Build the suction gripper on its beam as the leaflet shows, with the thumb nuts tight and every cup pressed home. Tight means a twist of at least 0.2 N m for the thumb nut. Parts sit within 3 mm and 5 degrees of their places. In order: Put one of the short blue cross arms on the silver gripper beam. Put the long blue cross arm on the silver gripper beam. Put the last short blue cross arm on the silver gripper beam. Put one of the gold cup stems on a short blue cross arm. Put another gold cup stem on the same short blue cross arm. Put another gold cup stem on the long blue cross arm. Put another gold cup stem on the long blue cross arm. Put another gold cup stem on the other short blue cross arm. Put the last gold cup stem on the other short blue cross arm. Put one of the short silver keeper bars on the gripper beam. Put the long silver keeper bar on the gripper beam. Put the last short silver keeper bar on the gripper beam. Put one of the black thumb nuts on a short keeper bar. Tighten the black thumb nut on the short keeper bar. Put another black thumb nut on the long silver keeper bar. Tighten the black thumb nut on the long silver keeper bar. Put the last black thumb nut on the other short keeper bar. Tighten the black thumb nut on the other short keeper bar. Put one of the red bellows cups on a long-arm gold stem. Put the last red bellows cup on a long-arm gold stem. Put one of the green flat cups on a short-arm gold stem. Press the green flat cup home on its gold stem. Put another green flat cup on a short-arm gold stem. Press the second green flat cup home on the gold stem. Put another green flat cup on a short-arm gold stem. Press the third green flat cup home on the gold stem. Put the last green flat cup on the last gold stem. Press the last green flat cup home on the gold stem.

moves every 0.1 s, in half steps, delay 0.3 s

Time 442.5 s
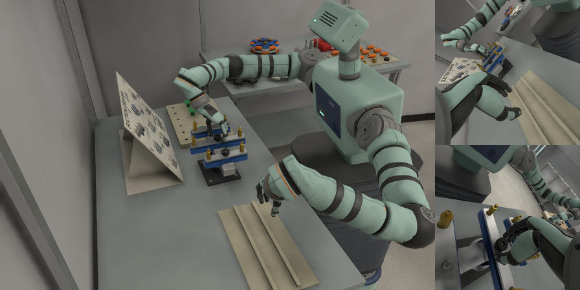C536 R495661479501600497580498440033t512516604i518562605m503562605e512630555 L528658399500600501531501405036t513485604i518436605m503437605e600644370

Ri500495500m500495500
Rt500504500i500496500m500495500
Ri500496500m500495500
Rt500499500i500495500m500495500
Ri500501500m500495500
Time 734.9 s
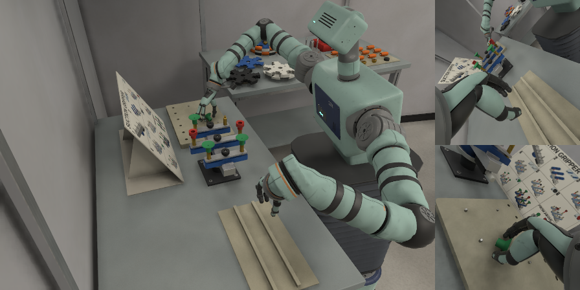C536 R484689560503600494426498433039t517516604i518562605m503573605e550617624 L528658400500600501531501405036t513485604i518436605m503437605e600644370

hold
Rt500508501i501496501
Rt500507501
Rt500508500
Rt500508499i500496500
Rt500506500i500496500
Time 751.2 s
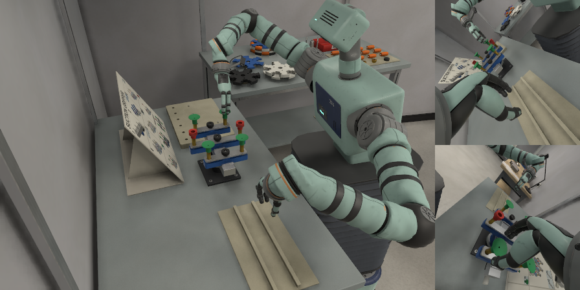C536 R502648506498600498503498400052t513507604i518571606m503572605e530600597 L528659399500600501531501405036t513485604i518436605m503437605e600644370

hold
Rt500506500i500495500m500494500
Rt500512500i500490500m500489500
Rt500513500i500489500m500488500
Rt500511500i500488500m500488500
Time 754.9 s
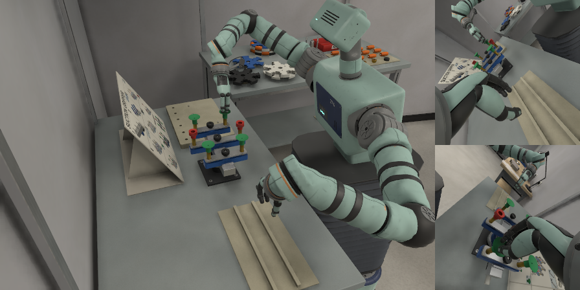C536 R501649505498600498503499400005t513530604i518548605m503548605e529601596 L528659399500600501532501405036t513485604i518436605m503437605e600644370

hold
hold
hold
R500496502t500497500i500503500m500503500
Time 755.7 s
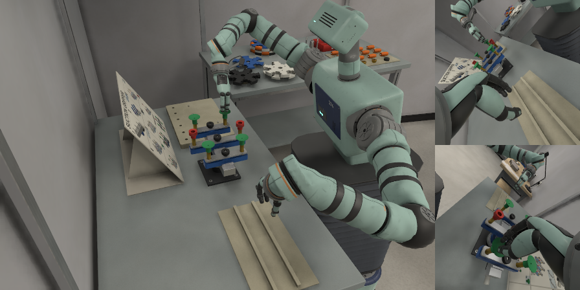C536 R501648505498600498503498400008t512529605i518550605m503550605e530600596 L528659399500600501531501405036t513485604i518436605m503437605e600644370

Ri500509500
Rm500505500
hold
hold
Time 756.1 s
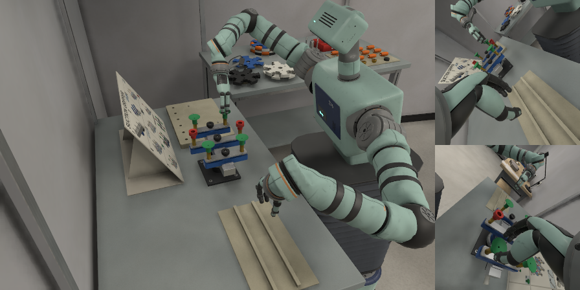C536 R501648505498600498503498400044t512511605i518568605m503567605e530600596 L528658399500600501531501405036t513485604i518436605m503437605e600644370

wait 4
R502500502
hold
R502500502
R502502502
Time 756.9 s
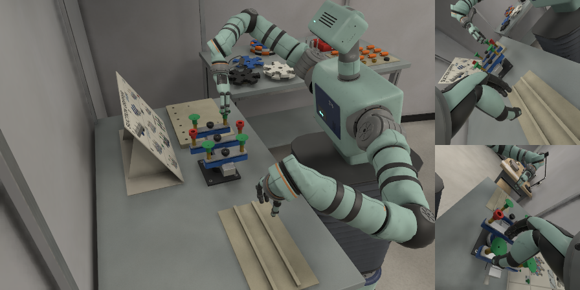C536 R501648505498600498503498400049t512508605i518570605m503570605e530600596 L528658399500600501531501405036t513485604i518436605m503437605e600644370

R502504502
R502506502
R502506504
R500504504
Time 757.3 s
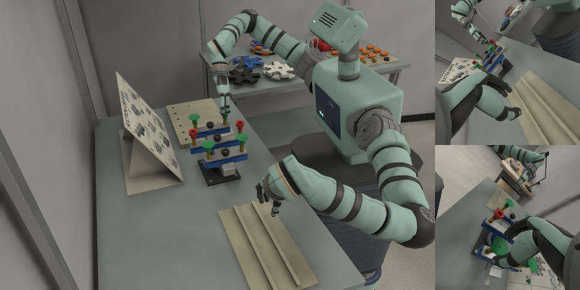C536 R501649505498600498503498400049t512508605i518570605m503570605e530600596 L528659399500600501531501405036t513485604i518436605m503437605e600644370

R500502502
R500502502
hold
hold
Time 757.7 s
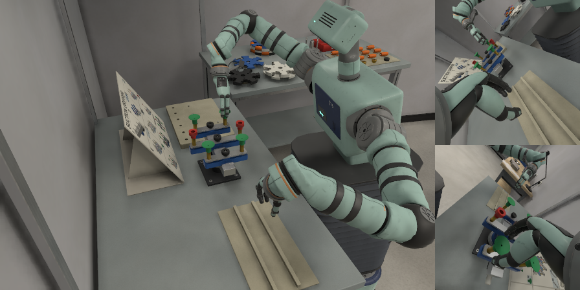C536 R501651505498600498503498400049t512508605i518570605m503570605e529601596 L528658399500600501531501405036t513485604i518436605m503437605e600644370

hold
R502498502t500506500i500495500m500495500
R502500500
R504500500i500495500m500495500
R504500502t500504500i500495500m500495500
Rt500504500i500498500m500499500
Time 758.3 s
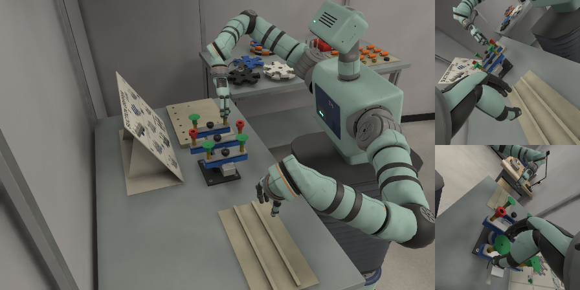C536 R501652505498600498503498400044t512511605i518568605m503568605e529602596 L528658399500600501531501405036t513485604i518436605m503437605e600644370

R502498502t501506499i500497500m500499500
Rt501506499i500497500m500499500
Ri500496500m500498500
Rt500505499
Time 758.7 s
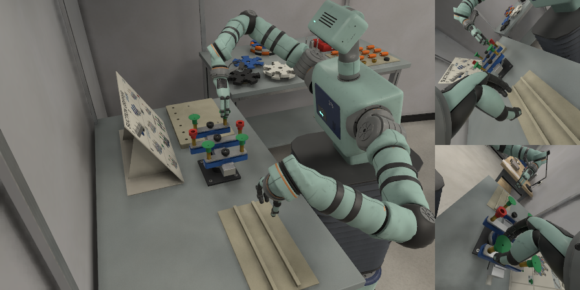C536 R501652505498600498503498400034t513516604i518563605m503564605e529602596 L528658399500600501531501405036t513485604i518436605m503437605e600644370

Ri500496499m500498499
R502494500i500497499
Rt500504500m500499500
R502492502
R502490502t500506499
Rt500505499
R504490500t500504500i499498500
hold
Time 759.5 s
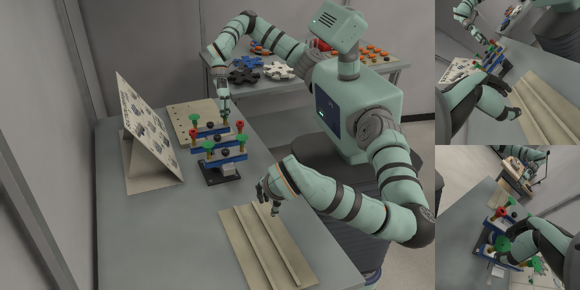C536 R501652505498600498503498400033t513516605i518562605m503562605e529602596 L528659399500600501531501405036t513485604i518436605m503437605e600644370

Rt500499500
hold
hold
Ri500501500
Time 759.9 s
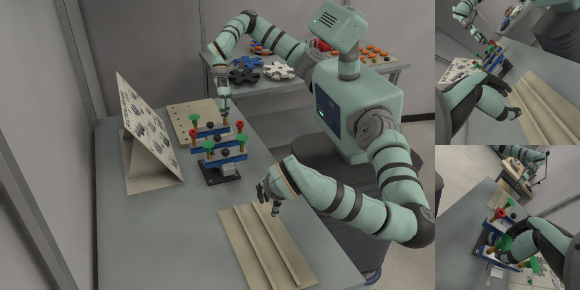C536 R501651505498600498503498400029t513519604i517561605m503561605e529601596 L528658399500600501531501405036t513485604i518436605m503437605e600644370

hold
R502498504t500499500
hold
Rt500498500m500501500
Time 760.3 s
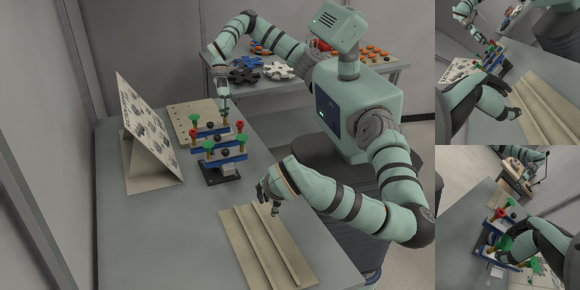C536 R501651505498600498503498400030t513518604i517561605m503561605e529601596 L528659399500600501531501405036t513485604i518436605m503437605e600644370

hold
R504496502
hold
Rt500501500i500499500
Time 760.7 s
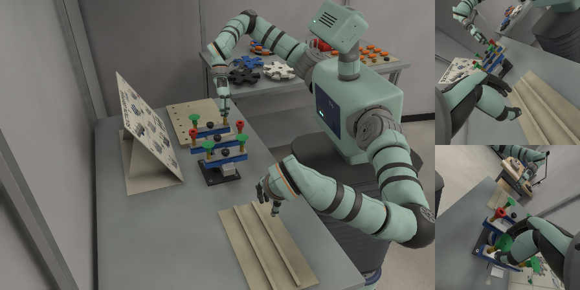C536 R501651505498600498503498400032t513517604i517561605m503562605e529601596 L528659399500600501531501405036t513485604i518436605m503437605e600644370

Rt500504500i500498500m500499500
Rt500501500i501500500
Rt500504500i500498500m500498500
Ri500498500
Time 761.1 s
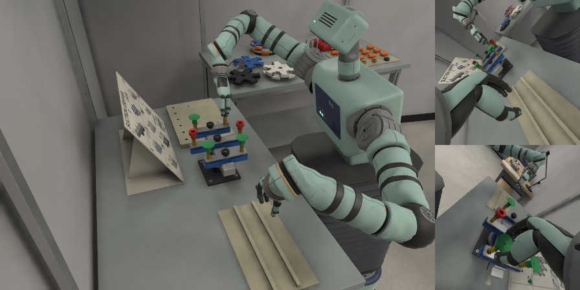C536 R501651505498600498503498400031t513517604i517561605m503562605e529601596 L528659399500600501531501405036t513485604i518436605m503437605e600644370

hold
Rt500503500i500497500m500498500
hold
R500496504
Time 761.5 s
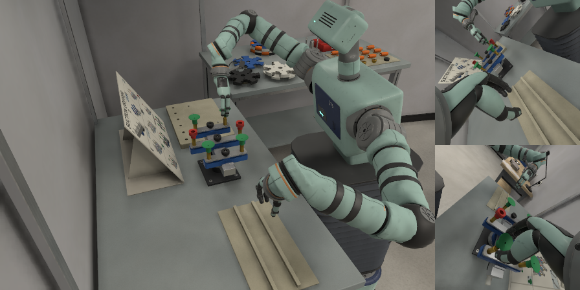C536 R501651505498600498503498400028t513520604i518560605m503560605e529601596 L528659399500600501531501405036t513485604i518436605m503437605e600644370

hold
R502494502
R504492502t501502500
Rt501501500i500498500
R502494502i500499500
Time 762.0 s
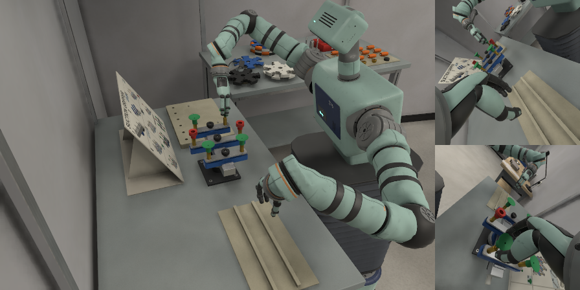C536 R501650505498600498503498400026t512520605i518559606m503559605e530601596 L528659399500600501531501405036t513485604i518436605m503437605e600644370

R502492502
hold
R502496502
Rt500501499
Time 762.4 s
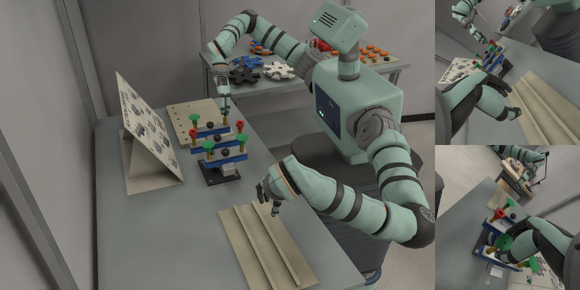C536 R501649505498600498503498400027t513519605i518559606m503559605e530601596 L528659399500600501531501405036t513485604i518436605m503437605e600644370

hold
hold
hold
hold
R502498502500500502500
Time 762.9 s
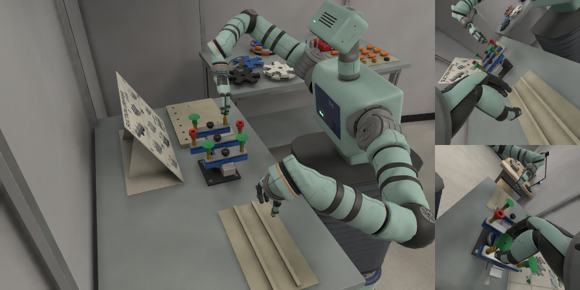C536 R501649505498600498503498400027t513519604i518559606m503559605e530601596 L528659399500600501531501405036t513485604i518436605m503437605e600644370

hold
R502498502502500504500
R502498504504500506500
R502498504506500510500
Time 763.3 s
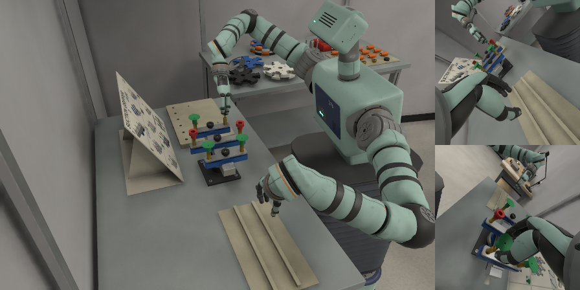C536 R501649505498600498503498400027t513519604i518559606m503559605e530601596 L528659399500600501531501405036t513485604i518436605m503437605e600644370

R502498502506500512500
R502500502508500512500
R502500504508500510500
R502498502506500508500
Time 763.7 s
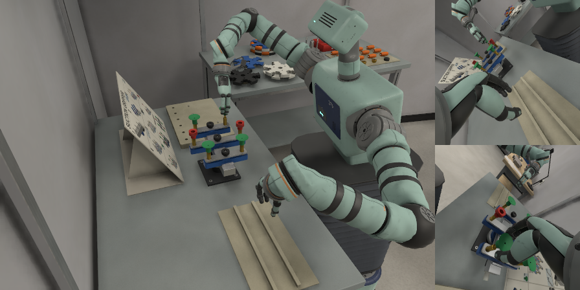C536 R501649506491600502503503400027t513519604i518559606m503559605e530599596 L528659399500600501531501405036t513485604i518436605m503437605e600644370

R502500502504500508500
R502500504502500506500
R502496504502500504500
hold
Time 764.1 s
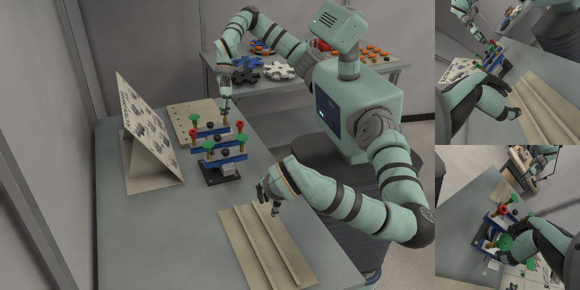C536 R501650506484598508503508400027t513519604i518559606m503559605e531597594 L528659399500600501531501405036t513485604i518436605m503437605e600644370

R502498502
hold
hold
hold
R502498502
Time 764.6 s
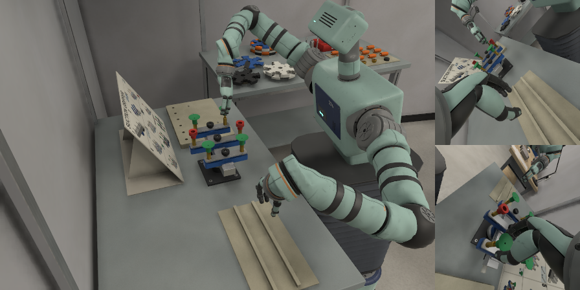C536 R500650506483598509503509400027t513519604i518559606m503559605e531597594 L528659399500600501531501405036t513485604i518436605m503437605e600644370

hold
R502500502498500498500
hold
hold
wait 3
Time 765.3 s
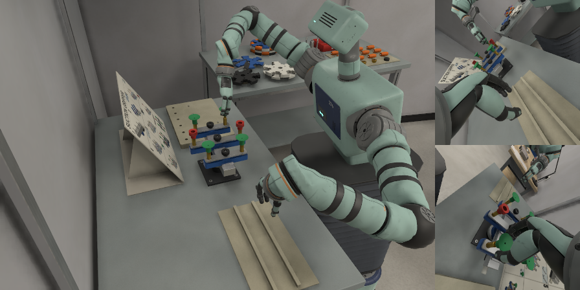C536 R501650506484598508503508400027t513519604i518559606m503559605e531597594 L528659399500600501531501405036t513485604i518436605m503437605e600644370

hold
R502500502
hold
R502502502
R502502502
R502502502
R504502502
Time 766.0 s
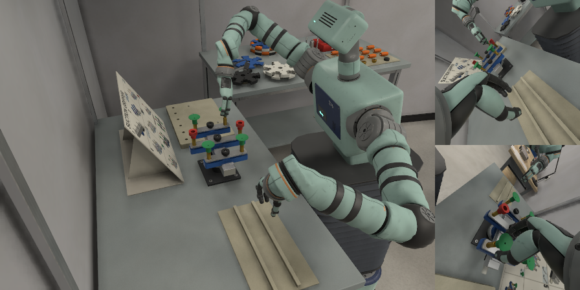C536 R501651506484598508503508400027t513519604i518559606m503559605e531597594 L528659399500600501531501405036t513485604i518436605m503437605e600644370

R504502502
R502502502
hold
hold
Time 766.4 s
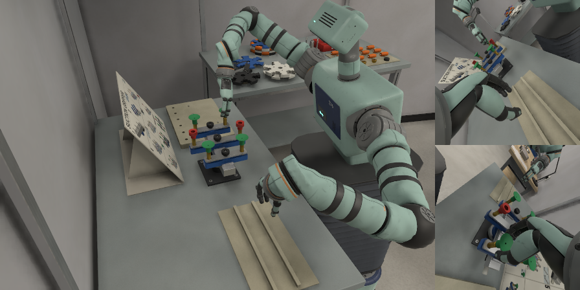C536 R501652506484598508503508400027t513519604i518559606m503559605e530598594 L528659399500600501531501405036t513485604i518436605m503437605e600644370

hold
hold
hold
hold
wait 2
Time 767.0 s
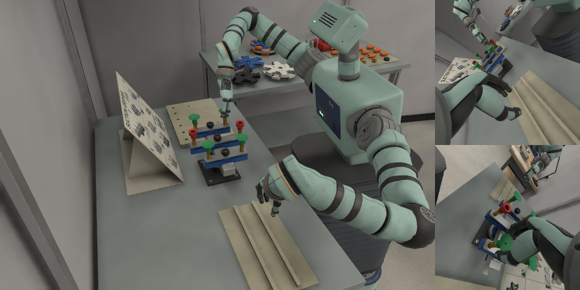C536 R501652506484598508503508400027t513519604i518559606m503559605e530598594 L528659399500600501531501405036t513485604i518436605m503437605e600644370

hold
Rt500501500
hold
Rt500499500i500501500
Rm500501500
Rt500497500i500502500m500503500
Rt500497500i500503500m500504500
Rt500493500i500508500m500508500
Rt500489500i500512499m500511500
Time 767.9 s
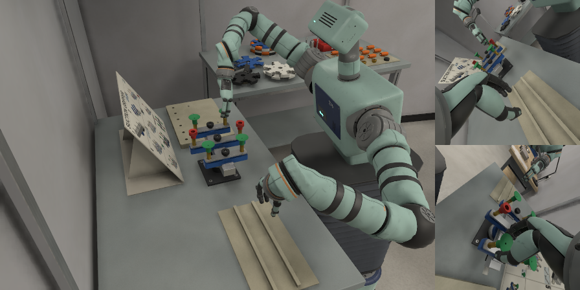C536 R501652506484598508503508400028t513518604i518560606m503559605e530598594 L528659399500600501531501405036t513485604i518436605m503437605e600644370

hold
Ri500505500
Rm500502500
Rm500501500
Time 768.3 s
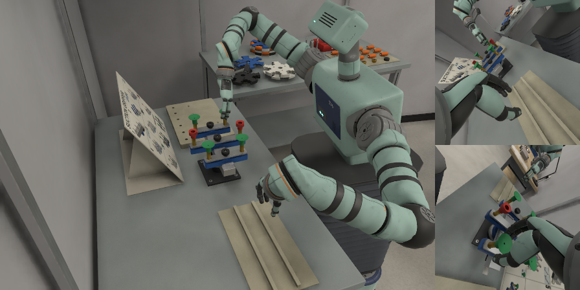C536 R501652506484598508503508400047t513510604i518570605m503569605e530598594 L528659399500600501531501405036t513485604i518436605m503437605e600644370

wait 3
R500494502498500498500
R500492502496500496500
R502490502496500494500e500498500
R502486502494500492500
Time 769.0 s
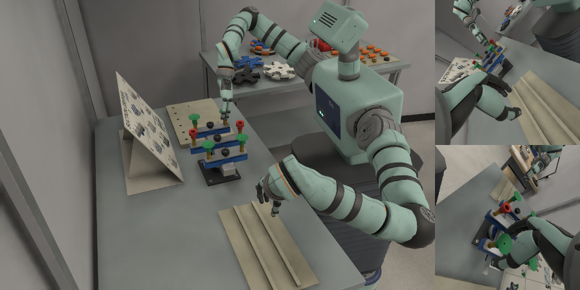C536 R501652506484598508503508400054t513506604i518573606m503572605e530598594 L528659399500600501531501405036t513485604i518436605m503437605e600644370

R502484500494500490500
R500486502494500490500
R500484502492500490500
R502486502494500490500
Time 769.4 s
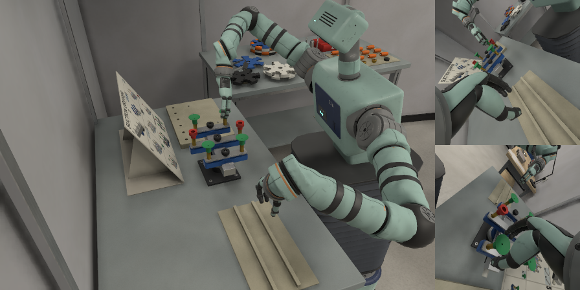C536 R501651506488599504503505400054t513506604i518573606m503572605e531598595 L528658399500600501531501405036t513485604i518436605m503437605e600644370

R502490502496500492500
R504492500496500496500
R504494502498500498500
hold
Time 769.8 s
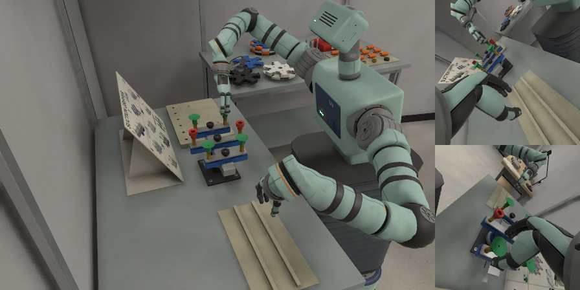C536 R501648505496600500503500400054t513506604i518573606m503572605e530599596 L528659399500600501531501405036t513485604i518436605m503437605e600644370

hold
Rt500504501i500498500m500497500
Rt500510501i500492500m500492500
Rt500513500i500489500m500488500
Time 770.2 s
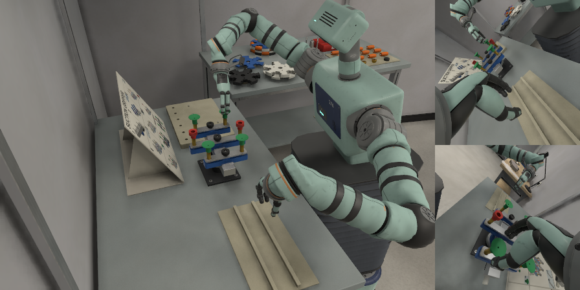C536 R501647505498600498503498400054t513506604i518573606m503572605e530600596 L528659399500600501531501405036t513485604i518436605m503437605e600644370

Rt500511500i500489500m500488500
Rt500510500i500487500m500488500
Rt500510500i500487500m500488500
Rt500510500i500493500m500495500
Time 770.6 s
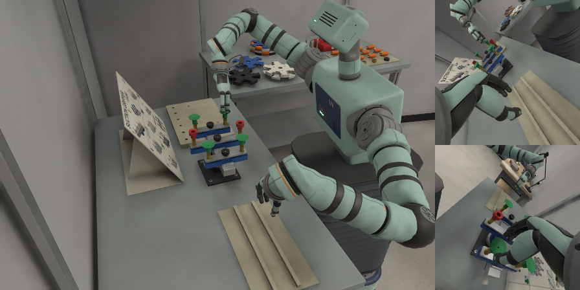C536 R501647505498600498503498400035t513516605i518564606m503563605e530600596 L528659399500600501531501405036t513485604i518436605m503437605e600644370

Rt500504500i500494500m500495500
Rt500505500m500497500
Rt500507498i500493498m500496499
Rt500502500i500499500m500498500
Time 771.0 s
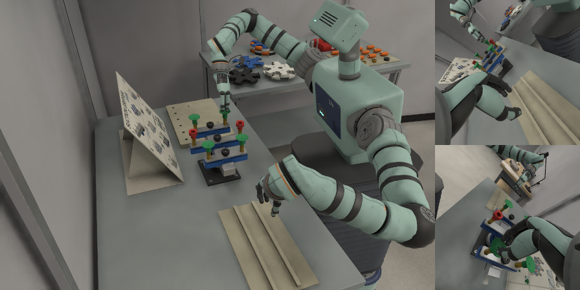C536 R501647505498600498503498400012t513527605i518551606m503552605e530600596 L528659399500600501531501405036t513485604i518436605m503437605e600644370

hold
R502498502i500502500
R502500502
R502502504
R502502504
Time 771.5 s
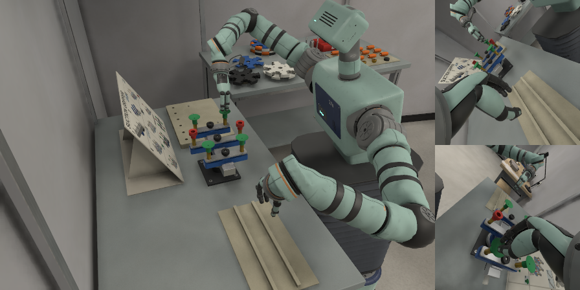C536 R501647505498600498503498400005t513530605i518548606m503548605e530600596 L528659399500600501531501405036t513485604i518436605m503437605e600644370

R502502504
R502502502
R502502502
R502502502
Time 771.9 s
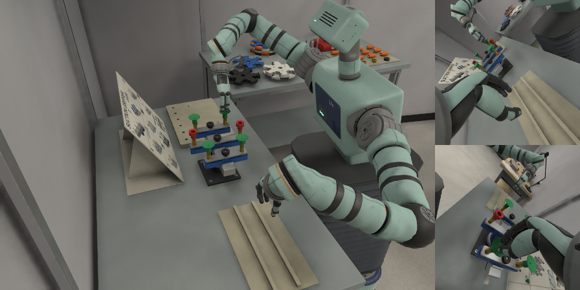C536 R501648505498600498503498400005t513530605i518548605m503548605e530600596 L528659399500600501531501405036t513485604i518436605m503437605e600644370

R502502500t500501500
R502504500
R500504502
R500506502t500501499
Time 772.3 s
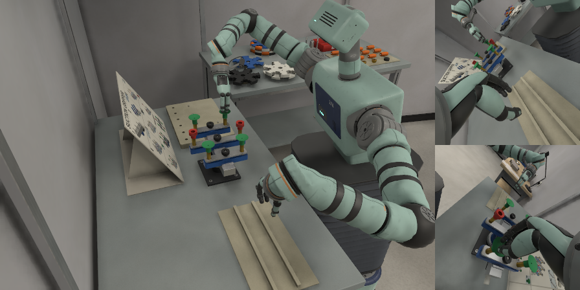C536 R501649505498600498503498400006t513530605i518548605m503548605e530600596 L528658399500600501531501405036t513485604i518436605m503437605e600644370

R500508502t500501499
hold
R500508502
Rt500502500
hold
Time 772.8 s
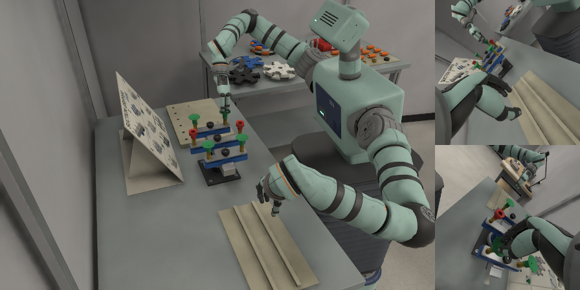C536 R501649505498600498503498400005t513530604i518548605m503548605e530601596 L528658399500600501531501405036t513485604i518436605m503437605e600644370

Rt500505498i500498499m500499499
Rt501509497i500495498m500497498
Rm500498499
R500504500t501510497i499496499m500498499
R502498498t501511496i499496498m500498499
R502494498t501509497i499496499
R502492500t501506498m500499500
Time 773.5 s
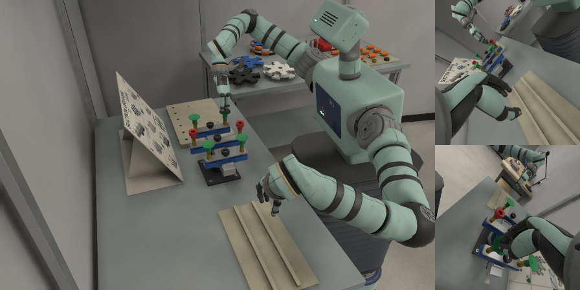C536 R501650506498600498503499400000t513534603i518544603m503546604e530601596 L528658400500600501531501405036t513485604i518436605m503437605e600644370

Rt500493503i501503502m500504502
hold
R502496504t500494502
hold
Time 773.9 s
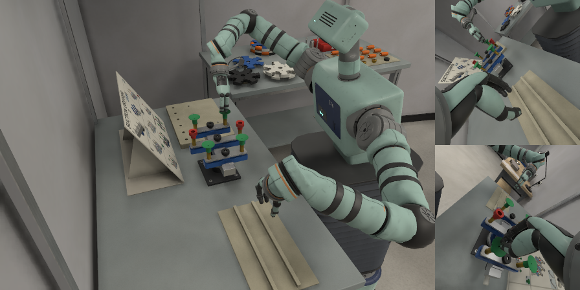C536 R501649505498600498503498400000t513536603i517545604m503545604e530600596 L528659399500600502532501405036t513485604i518436605m503437605e600644370

Rt500497500i500503500m500502500
Rt500492500i500508500m500507500
Rt500487500i500513500m500513500
Rt500484500i500516500m500515500
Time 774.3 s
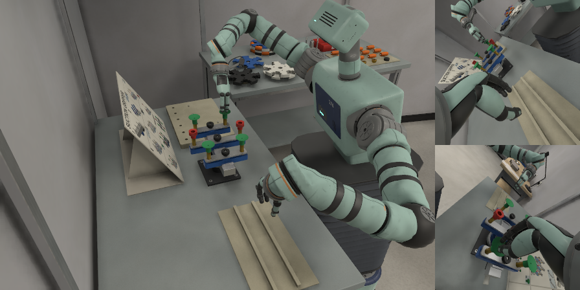C536 R501649505498600498503498400005t513530605i518548606m503549605e530600596 L528659399500600501531501405036t513485604i518436605m503437605e600644370

Rt500484500i500516500m500516500
hold
hold
hold
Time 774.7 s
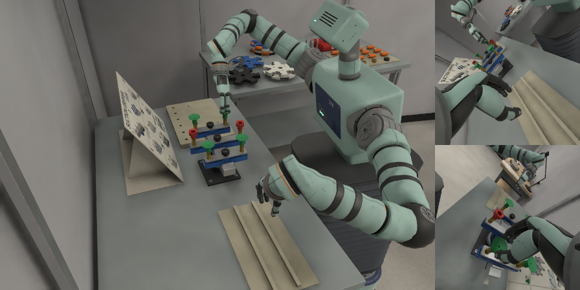C536 R501649505498600498503498400038t513514605i518565606m503565605e530600596 L528658399500600501531501405036t513485604i518436605m503437605e600644370

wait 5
R502498502
R502500502
hold
R502502502
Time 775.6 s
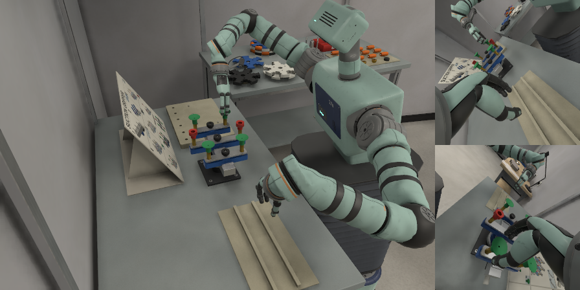C536 R501649505498600498503498400049t513508605i518570606m503571605e530600596 L528659399500600501531501405036t513485604i518436605m503437605e600644370

R502504502
R502504502
R502502502
R502502502
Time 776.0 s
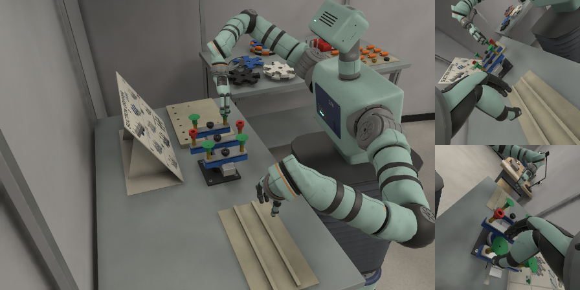C536 R501650505498600498503498400049t513508605i518570606m503571605e529601596 L528659399500600501531501405036t513485604i518436605m503437605e600644370

R502502502
R502502502
hold
hold
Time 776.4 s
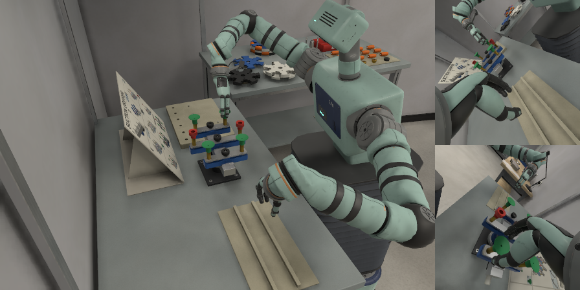C536 R501651505498600498503498400049t513508605i518570606m503571605e529601596 L528659399500600501531501405036t513485604i518436605m503437605e600644370

hold
Rt500506500i500495500m500495500
hold
Rt500506500m500495500
Rt500501500m500498500
Rt500504499i500497499
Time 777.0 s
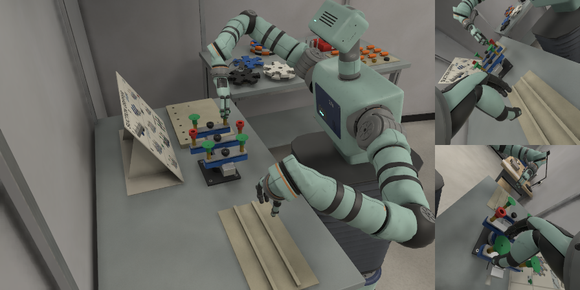C536 R501651505498600498503498400045t513511605i518568606m503568605e529601596 L528659399500600501531501405036t513485604i518436605m503437605e600644370

Rt500506499i500496499m500499500
Ri500496500m500498500
hold
Ri500496500
Rt500505500m500498500
hold
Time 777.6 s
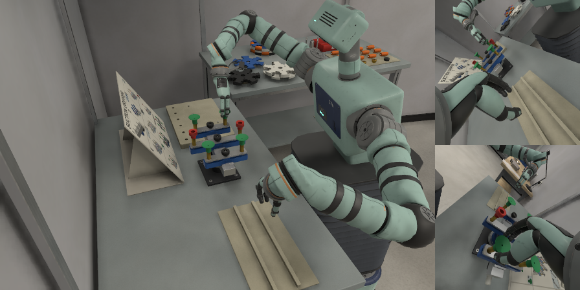C536 R501651505498600498503498400035t513515605i518563605m503563605e529601596 L528659399500600501531501405036t513485604i518436605m503437605e600644370

Rt501506499
hold
Rt500504500i499497500
Rt500503500i499498500m500500499
hold
R502496502
Rt500503499m500500501
R502496502t500504499
R502494502m500499500
Rt500505499i500497499
hold
Rt500506499i500496499m500499500
hold
